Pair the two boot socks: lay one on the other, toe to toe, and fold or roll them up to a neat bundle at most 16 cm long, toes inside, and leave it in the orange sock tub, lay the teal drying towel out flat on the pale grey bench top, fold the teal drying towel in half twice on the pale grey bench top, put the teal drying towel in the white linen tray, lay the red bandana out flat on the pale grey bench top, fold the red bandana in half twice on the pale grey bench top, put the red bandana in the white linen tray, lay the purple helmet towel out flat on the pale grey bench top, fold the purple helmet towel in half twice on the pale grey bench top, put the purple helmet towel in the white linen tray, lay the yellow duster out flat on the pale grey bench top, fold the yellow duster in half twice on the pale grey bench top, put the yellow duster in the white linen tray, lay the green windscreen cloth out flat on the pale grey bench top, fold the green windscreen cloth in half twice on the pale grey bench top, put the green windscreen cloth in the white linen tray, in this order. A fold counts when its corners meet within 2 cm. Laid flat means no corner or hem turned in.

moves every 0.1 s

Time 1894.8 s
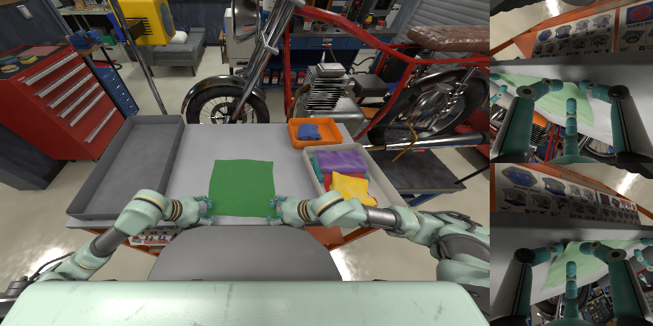C552 R525647306456585529415450518031t500477647i520512646m480512646e618602273 L464647306544586528416550479030t500523646i520488646m480489646e386622250 E500552

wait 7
R502499496498500501500 L498499497499501500500
R505498492496500501500 L495498494497501499500
R510497487493500501500 L491497491495501499500
R513495485491500501500 L487495489493500499500
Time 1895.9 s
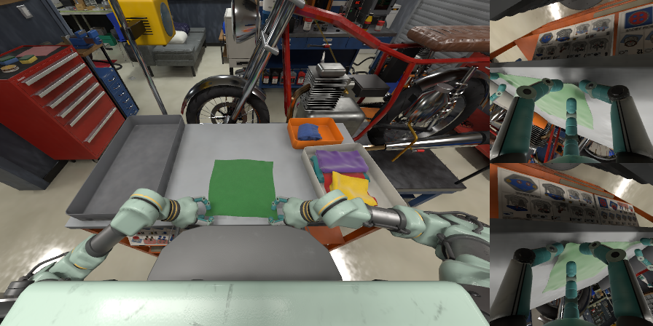C552 R526647304455586526416450520030t500477647i520511646m480511646e620600272 L463647305544586525416550478030t500523646i520488646m480489646e384620250 E500552

R515492488488502500500 L485492490490497500500
R516489493486505498500 L484489494488494502500
R515485499486508496500 L485485498487492504500
R515482503486510494500 L486483502486491505500
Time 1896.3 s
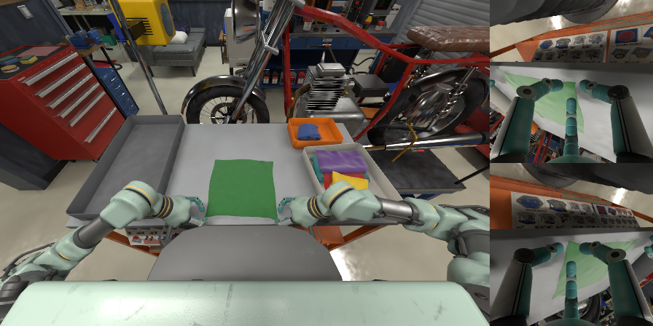C552 R532644301458590514416455532030t500477647i520511646m480511646e623594273 L457643303541590516417544466030t500523646i520488646m480489646e378614254 E500552

R513479506487510494500 L488480504487491505500e492477536
R511478507488509494500 L489479505488491505500
R508480506491507496500 L492481505491493504500
R505485504493505497500 L495485505493495503500
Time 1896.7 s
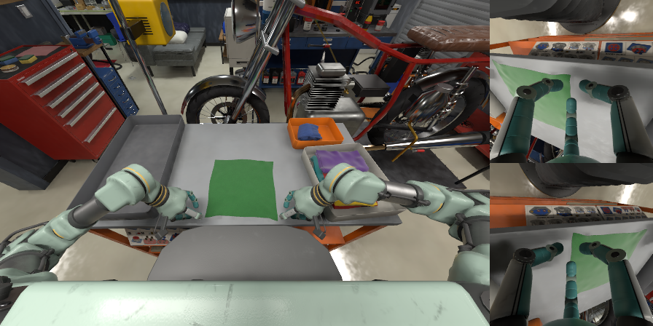C552 R535637303464593507418465545030t500477647i520511646m480511646e623587279 L453638304535593508418535454030t500523646i520488646m480489646e375606265 E500552

R503491502 L498491503
R501495501 L499495501
hold
hold
hold
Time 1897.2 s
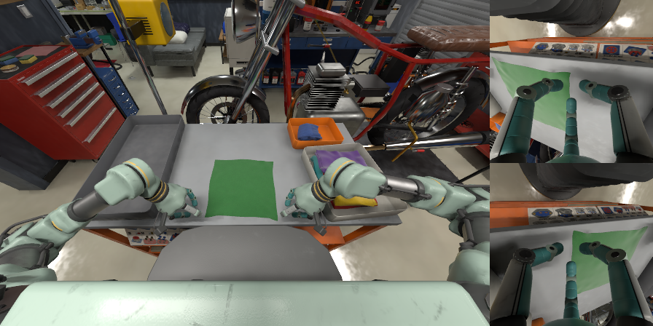C552 R536636303465594505418467548030t500477647i520511646m480511646e623585281 L453636305534594506419533452030t500523646i520488646m480489646e375604268 E500552

hold
hold
hold
R500500500
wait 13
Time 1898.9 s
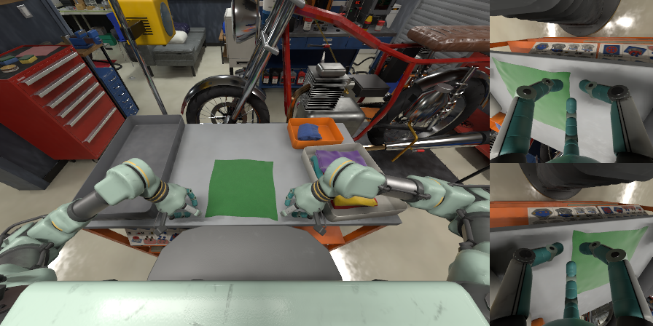C552 R536636304465594505418467548030t500477647i520511646m480511646e623585281 L453636305534594506419533452030t500523646i520488646m480489646e375604268 E500552

R494499503499500497500t500495500i504502500m496502500 L506499504499499503500t500505500i504498500m496497500
R487499509498500493500t500487500i512507500m489507500 L512499509498499507500t500513500i511494500m488493500
R477500516497500487500t500482500i516509500m485509500 L521501516497499512500t500518500i515491500m484491500
R470502521497501484500 L527503521496500516500
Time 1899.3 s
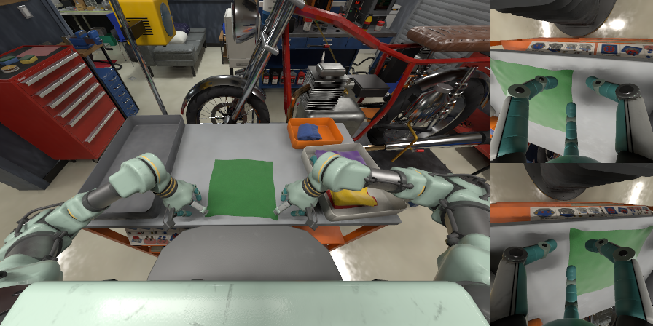C552 R532636307473596502416475548057t500463647i531518646m469518647e617585289 L457637308527596504417525450057t500537646i531482647m469482647e379603277 E500552

R465505521497501482500t500493500 L532506522496501518500
R464508518498502483500 L534509521497502517500e552492560
R465513514499503485500 L533514517499503515500e552498547
R468518511500504487500 L532517513500504513500e548504533
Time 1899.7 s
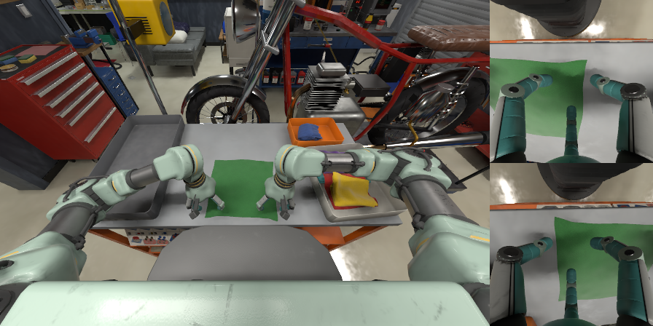C552 R521640312491600500414493551067t500459647i536521646m464521647e598583307 L467641314508600500413507452067t500541646i535479646m464480646e395601295 E500552

R474519507500504490500 L526517509501504510500e539506522
R481516504500503493500 L519514506501503507500
R489510501 L511509503
hold
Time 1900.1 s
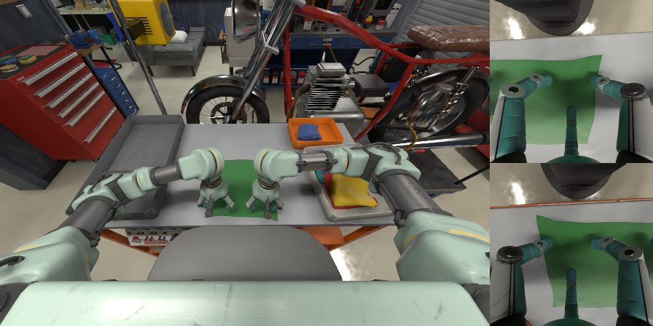C552 R515645314499600500416499554067t500459647i536521646m464521647e585585313 L473645317501600500411501454067t500541646i536479646m464479646e406602302 E500552

R498501499501500499500
R500499499
hold
L500499499
hold
R500499499
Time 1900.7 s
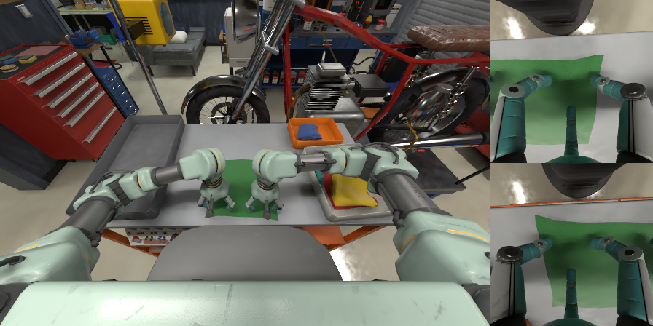C552 R515645314500600501416500554067t500459647i536521646m464521647e584585313 L473646317501600501411501454067t500541646i536479646m464479646e406603302 E500552

R500502498 L500502499
R500505498 L500504499
R500508498 L500507499
R500508498 L500507499
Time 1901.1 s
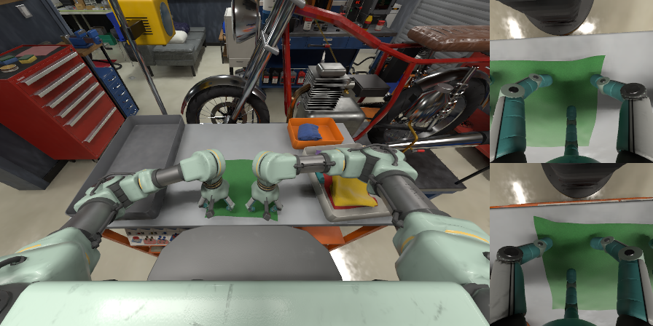C552 R515647314500600500416500554067t500459647i536521646m464521647e584586313 L473648317500600500411501454067t500541646i536479646m464479646e406604301 E500552

R500509499 L500508499
R500508499 L500508499
hold
hold
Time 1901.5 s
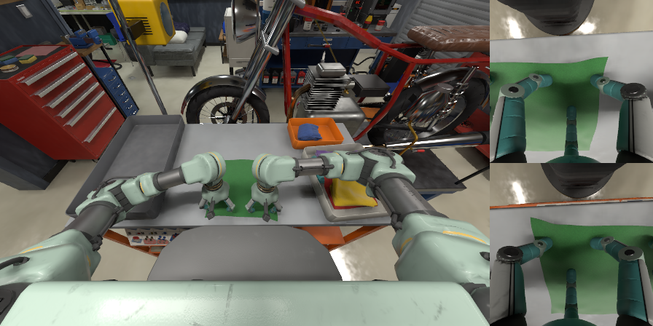C552 R515650314500600500416500554067t500459647i536521646m464520646e584588312 L473650317501600500411501454067t500541646i535479646m464480646e407606299 E500552

R501501499
Ri500500501 L500500499
hold
Lt500500501
R500501497 L500500497i501500501
R500501495500500500500 L500500495500499501500
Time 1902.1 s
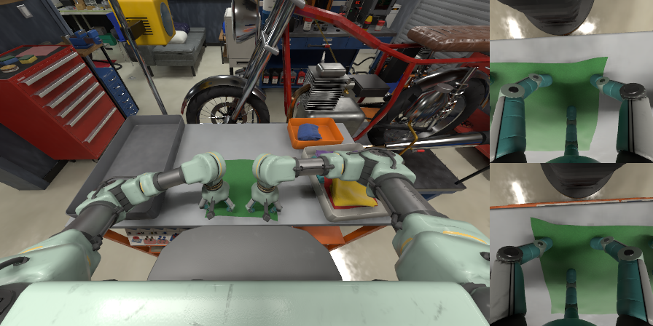C552 R515650314499600500416499554066t500459647i535521646m464521646e584588312 L473650317500600501411501454067t500541647i536479647m464480646e407606299 E500552

R500501491500499500500 L501501491
R500501488 L501501487
R501501485500498500500e500506497 L500501483500499500500
R501502484i502500501e500507497 L500501481500498500500
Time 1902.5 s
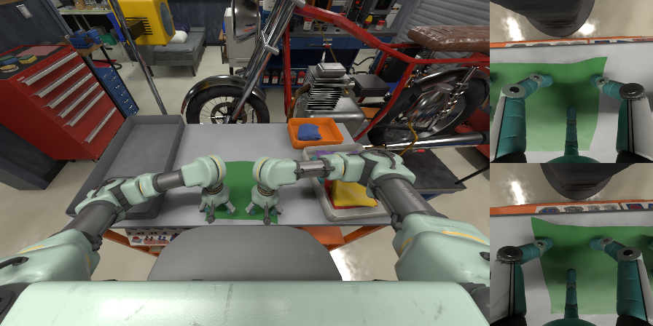C552 R514650311499600500415499552066t500459647i534521647m464521646e584588312 L473650313500600500412500453066t500541647i535479647m464480646e406606299 E500552

R501502484500498499500e499507497 L500501481500498500500i502500500
R500502484500498499500 L501500482500498500500
R500502484t500499500 L501500482500498500500t500500499
R501502484500498500500i503500500 L501500482500498500500e500504496
